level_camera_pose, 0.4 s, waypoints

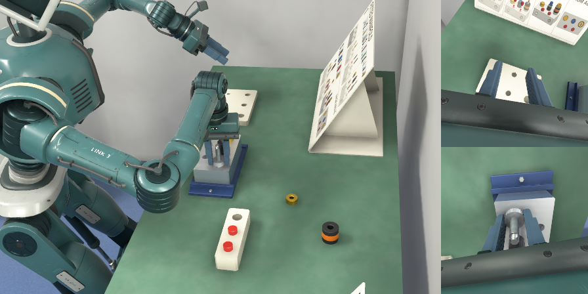R -72 861 1167, 1 100 0, -100 1 7, 29. L -51 769 1537, 76 65 -5, -7 0 -100, 38. Base. Camera 1799, -5 58 82, 100 8 0
R482715542501600500400501507029 L487692634576565495493500400038 B500500500

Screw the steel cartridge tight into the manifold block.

R482715542500600500415500448044
